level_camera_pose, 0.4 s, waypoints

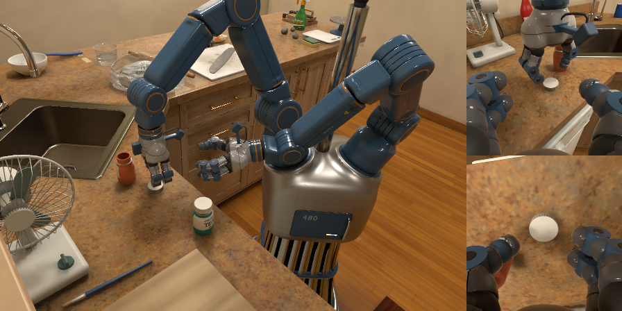R -177 574 691, 0 100 0, 53 0 -85, 52, tips 0 -37 115, 15 37 117, -15 37 117. L -41 519 685, -98 18 -6, -6 0 100, 73, tips 0 48 116, 15 -47 117, -15 -47 117. Camera 641, 4 60 80, 100 -6 0
R456644423500600500553500415052t500500500i500500500m500500500 L490630421402518494494500600073t500500500i500500500m500500500

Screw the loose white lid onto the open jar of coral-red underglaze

R455656424500600500553500415056t500497502i500501500m500501500 L490630421402518494494500600074i500499500m500499500
